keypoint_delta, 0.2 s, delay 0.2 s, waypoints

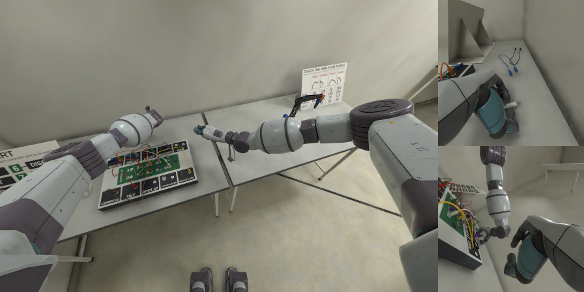R -103 588 565, -59 57 57, -71 -70 -2, 6, tips 24 39 133, 26 77 135, 9 54 93. L -538 742 688, -25 89 38, 83 0 56, 14, tips 24 -34 132, 26 -83 135, 9 -55 93. Base. Head 0 51. Camera 741, 0 78 63, 100 0 0

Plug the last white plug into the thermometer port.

R500500499502502503496495503t501500500i500500500m500500500 L499504501495500496505499503t500496501i501505501m500500500 B500500500 E500499
